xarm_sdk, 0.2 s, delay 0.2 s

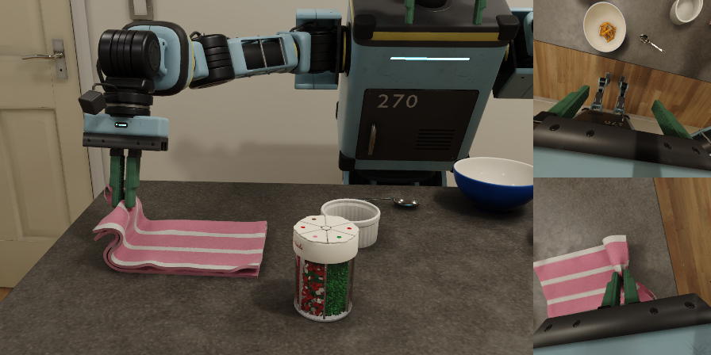R 678 -540 989, 29 -4 -95, -4 -100 3, 8. L 364 -31 1225, 0 0 -100, 0 -100 0, 110. Camera 1388 -294 1291, -94 -5 -35, -5 100 0
right.set_servo_cartesian([677.8, -540.0, 989.0, 178.1, -17.2, -1.9])
right.set_gripper_position(60)
left.set_servo_cartesian([364.0, -31.2, 1224.5, 180.0, 0.0, 0.0])
left.set_gripper_position(850)

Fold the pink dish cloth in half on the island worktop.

right.set_servo_cartesian([680.2, -483.6, 1039.5, 176.6, -11.8, -2.0])
right.set_gripper_position(54)
left.set_servo_cartesian([364.2, -31.3, 1224.0, 180.0, 0.0, 0.0])
